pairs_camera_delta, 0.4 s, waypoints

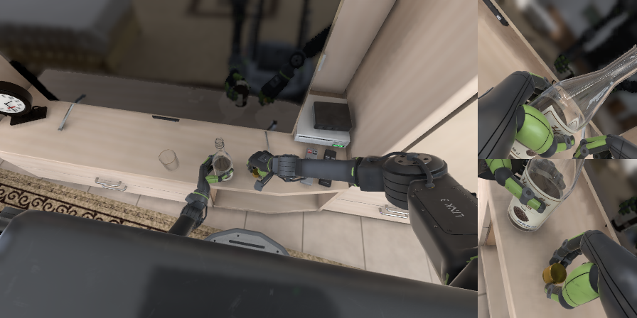R 69 54 841, 0 48 88, -64 -67 37, 24, tips 14 27 124, 24 67 125, 6 66 124, -10 43 56, -22 42 51. L -50 16 813, 85 -46 26, 53 76 -39, 56, tips 15 -12 124, 21 -83 125, 3 -83 125, -13 -84 121, -28 -89 109. Camera 810, 0 -48 -88

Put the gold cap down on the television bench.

R: position x=+1 y=+7 z=+12 rotation rx=+0.1 ry=+0.0 rz=+0.1 grip=-15 thumb thumb_x=+1 thumb_y=+10 thumb_z=-2 index index_x=-1 index_y=-6 index_z=-1 middle middle_x=+0 middle_y=-5 middle_z=-1 ring ring_x=+0 ring_y=+0 ring_z=+0 little little_x=+0 little_y=+0 little_z=+0 | L: position x=+0 y=+0 z=+0 rotation rx=+0.0 ry=-0.1 rz=+0.0 grip=-15 thumb thumb_x=+4 thumb_y=-54 thumb_z=-20 index index_x=+0 index_y=+31 index_z=-6 middle middle_x=+1 middle_y=+17 middle_z=-4 ring ring_x=+0 ring_y=+8 ring_z=-1 little little_x=-1 little_y=+2 little_z=+1
